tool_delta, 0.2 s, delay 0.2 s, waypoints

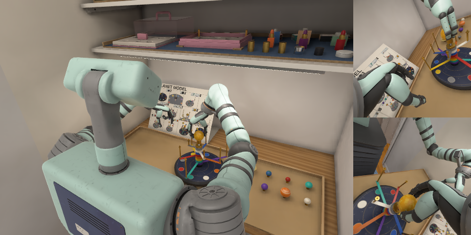R 65 534 818, 10 99 -2, -99 11 11, 38, tips 12 13 105, 20 63 105, 6 64 105. L -83 542 946, 8 98 -15, -89 0 -46, 32, tips 13 -9 105, 13 -69 105, 5 -36 63. Base. Camera 737, -3 48 88, 100 6 0

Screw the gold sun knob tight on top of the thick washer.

R500501506498500500486t503520496i499490498m500491497 L500500500500500499501t500501500i500500500m500500500 B500500500
